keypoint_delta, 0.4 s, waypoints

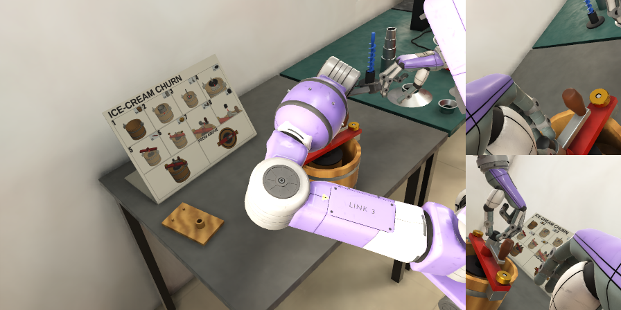R 343 566 913, -52 85 -9, -85 -50 14, 32, tips 14 23 125, 24 70 125, 6 70 126, -10 40 66. L 152 574 818, -2 100 4, 9 5 -99, 10, tips 14 -33 123, 23 -56 124, 6 -60 124, -10 -43 56. Base. Camera 1557, -9 61 79, 99 14 0

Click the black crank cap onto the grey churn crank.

R499500501504503499496499500t500499500i500500500r500500500 L500498500499500508501501488t503475490i498510496m499512495r500500500 B500500500
